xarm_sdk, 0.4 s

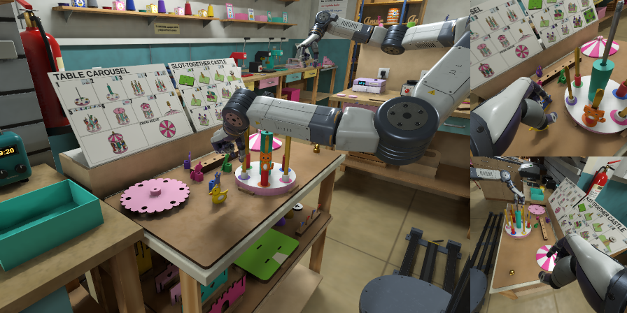R 652 -161 363, -33 20 -92, 51 86 1, 21, tips 15 22 124, 15 72 125, 6 43 74, -10 41 66, -21 39 59. L 576 449 148, -3 -34 -94, -98 22 -4, 12, tips 15 -28 124, 15 -66 125, 6 -43 73, -10 -41 64, -21 -39 59. Base. Camera 103 1052 471, 57 -72 -39, -78 -62 0
right.set_servo_cartesian([652.2, -160.8, 362.5, 179.2, -22.6, 149.9])
right.set_gripper_position(188)
right.move_thumb(15.3, 21.6, 124.2)
right.move_index(15.4, 72.1, 125.3)
right.move_middle(5.9, 43.5, 74.0)
right.move_ring(-10.1, 40.8, 65.9)
right.move_little(-21.1, 39.0, 59.3)
left.set_servo_cartesian([576.4, 449.4, 148.1, -177.4, -19.6, -103.4])
left.set_gripper_position(102)
left.move_thumb(15.0, -28.2, 124.4)
left.move_index(15.3, -66.1, 125.1)
left.move_middle(6.4, -43.4, 73.3)
left.move_ring(-9.8, -41.3, 64.5)
left.move_little(-21.1, -39.0, 58.8)
base.move(0.0, 0.0, 0.0)

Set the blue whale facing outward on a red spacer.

right.set_servo_cartesian([651.9, -161.0, 362.7, 179.2, -22.6, 149.9])
right.set_gripper_position(187)
right.move_thumb(15.2, 21.2, 124.3)
right.move_index(15.3, 71.9, 125.1)
right.move_middle(5.7, 43.9, 73.8)
right.move_ring(-10.2, 40.8, 65.6)
right.move_little(-21.6, 39.1, 58.8)
left.set_servo_cartesian([616.6, 497.9, 116.6, -178.6, -27.0, -74.8])
left.set_gripper_position(100)
left.move_thumb(15.4, -27.6, 124.4)
left.move_index(15.1, -65.6, 125.0)
left.move_middle(6.3, -43.3, 74.6)
left.move_ring(-9.8, -40.1, 66.0)
left.move_little(-21.2, -38.9, 59.5)
base.move(0.0, -0.1, 0.0)
